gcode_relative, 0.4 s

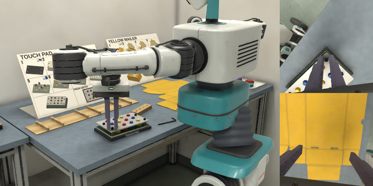R 332 -347 950, 0 0 -100, -97 23 0, 126. L 326 237 876, 0 0 -100, 76 65 0, 15. Base. Camera -446 1027 1354, 60 -74 -30, -78 -63 0

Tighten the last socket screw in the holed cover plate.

T2 G91 G1 X0.2 Y0.0 Z-0.4 A0.0 B0.0 C0.2 S11.4
